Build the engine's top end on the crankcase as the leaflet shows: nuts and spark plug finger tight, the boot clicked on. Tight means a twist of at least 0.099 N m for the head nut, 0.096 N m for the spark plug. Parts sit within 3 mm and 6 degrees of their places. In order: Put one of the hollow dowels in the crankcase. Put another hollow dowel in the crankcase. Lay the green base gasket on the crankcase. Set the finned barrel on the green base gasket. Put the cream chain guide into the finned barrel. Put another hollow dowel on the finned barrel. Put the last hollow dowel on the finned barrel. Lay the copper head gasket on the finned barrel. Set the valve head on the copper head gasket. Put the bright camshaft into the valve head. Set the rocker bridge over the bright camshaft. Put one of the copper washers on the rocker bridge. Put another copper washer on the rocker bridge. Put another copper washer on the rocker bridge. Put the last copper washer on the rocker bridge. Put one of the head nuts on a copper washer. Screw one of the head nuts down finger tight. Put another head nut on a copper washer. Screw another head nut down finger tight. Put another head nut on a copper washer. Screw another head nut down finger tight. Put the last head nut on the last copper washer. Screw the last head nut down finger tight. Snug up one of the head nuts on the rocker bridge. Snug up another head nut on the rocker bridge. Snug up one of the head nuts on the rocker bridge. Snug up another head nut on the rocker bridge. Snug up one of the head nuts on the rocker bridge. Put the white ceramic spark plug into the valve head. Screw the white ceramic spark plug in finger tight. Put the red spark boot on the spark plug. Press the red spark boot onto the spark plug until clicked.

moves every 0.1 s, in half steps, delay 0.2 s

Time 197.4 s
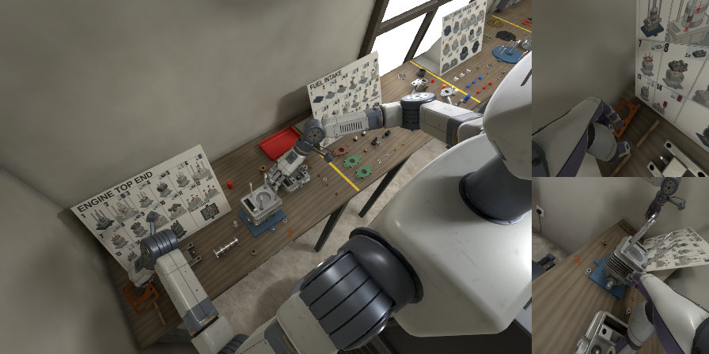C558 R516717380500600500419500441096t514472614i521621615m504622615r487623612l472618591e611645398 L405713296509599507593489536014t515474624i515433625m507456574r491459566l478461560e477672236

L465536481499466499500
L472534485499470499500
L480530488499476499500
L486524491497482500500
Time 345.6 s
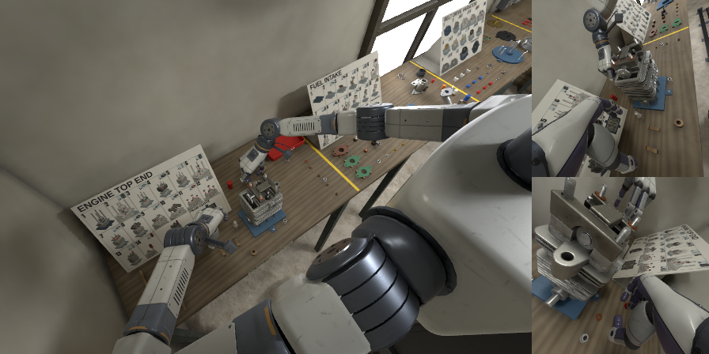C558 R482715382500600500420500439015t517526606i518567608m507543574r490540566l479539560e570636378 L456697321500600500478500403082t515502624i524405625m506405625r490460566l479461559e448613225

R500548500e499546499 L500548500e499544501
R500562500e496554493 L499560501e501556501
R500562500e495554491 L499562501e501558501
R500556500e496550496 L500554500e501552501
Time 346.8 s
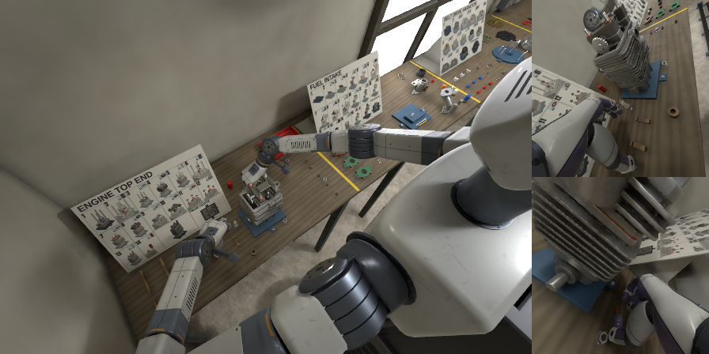C558 R482738382500600500420500439015t517526606i518567608m507543574r490540566l479539560e571658379 L456720321500600500478500403082t515502624i524405625m506405625r490460566l479461559e448635225

hold
hold
R500504500
R500508500
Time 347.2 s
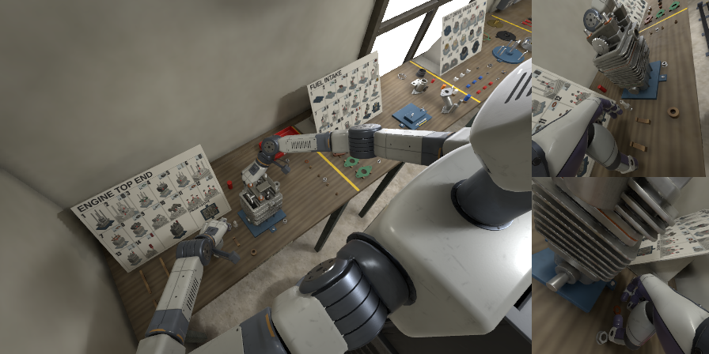C558 R482738382500600500420500439015t517526606i518567608m507543574r490540566l479539560e571658379 L456719321499600500478500403082t515502624i524405625m506405625r490460566l479461559e448635225

R501510499
R500510500
R500508500
R499508499
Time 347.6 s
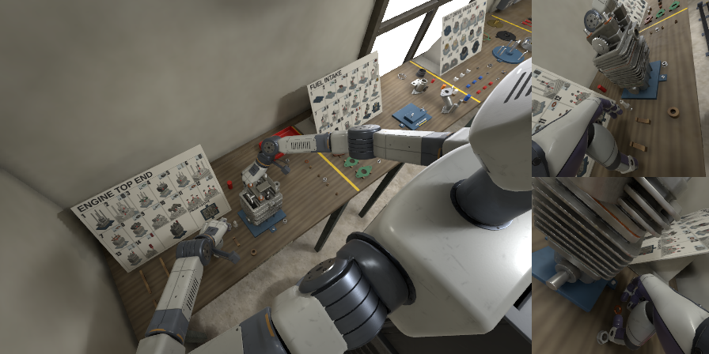C558 R482739382500600500420500439015t517526606i518567608m507543574r490540566l479539560e570658378 L456720321500600500478500403082t515502624i524405625m506405625r490460566l479461559e448635225

R500508500
R500506500
hold
hold
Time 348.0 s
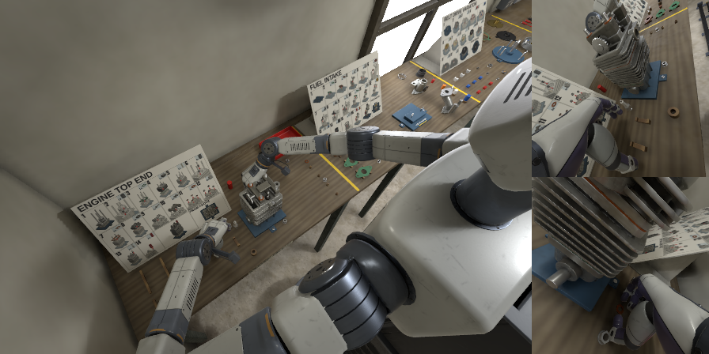C558 R482740382500600500421500439015t517526606i518567608m507543574r490540566l479539560e569658377 L456720321500600500478500403082t515502624i524405625m506405625r490460566l479461559e448635225

hold
R500504500i499501500
hold
hold
hold
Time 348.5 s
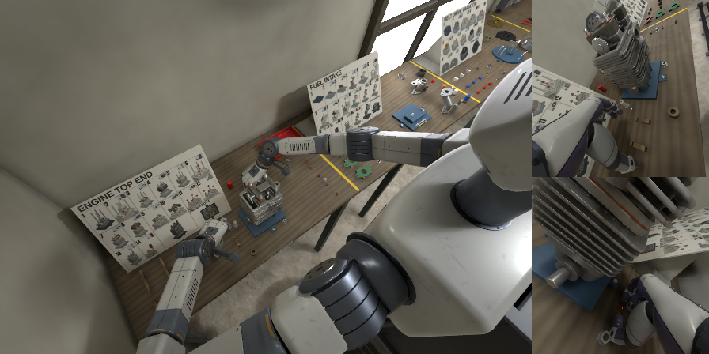C558 R482741382500600500420500439014t517526606i517567607m507543574r490540566l479539560e569658377 L456720321500600500478500403082t515502624i524405625m506405625r490460566l479461559e448635225

Rt500505500i500496501
hold
Rt501504500
Rt501502500i501495500
hold
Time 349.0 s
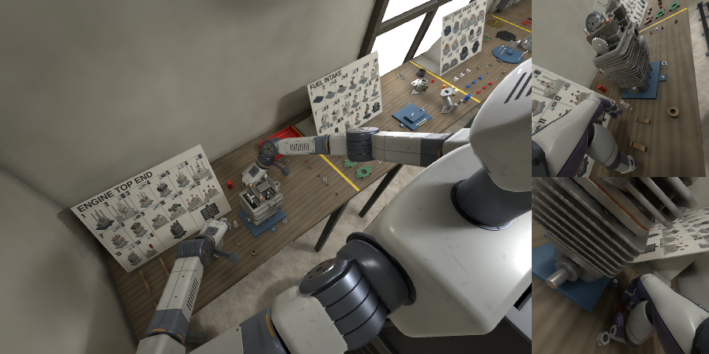C558 R482741382500600500420500439010t517529606i518565607m507543574r490540566l479539560e569658377 L456720321500600500478500403082t515502624i524405625m506405625r490460566l479461559e448635225

Rt500498500i501496500
Rt500496501i500496501
Ri500496501
Ri500496501
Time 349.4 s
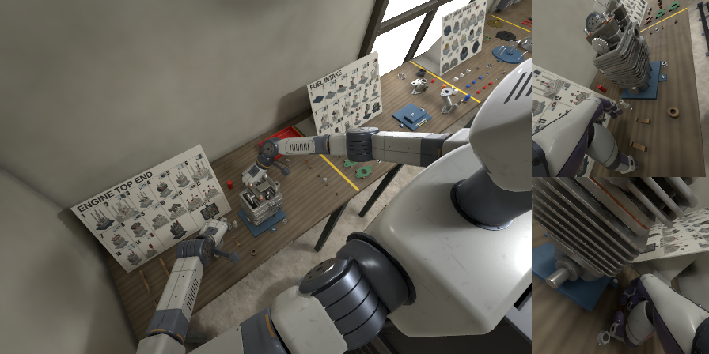C558 R482741382500600500420500439006t518531606i519559607m507543574r490540566l479539560e569658376 L456720321500600500478500403082t515502624i524405625m506405625r490460566l479461559e448635225

Rt500499500i501496500
Ri501495500
Rt500501499i500499500
Rt500504499i500498499m500500498r500500499l500500499
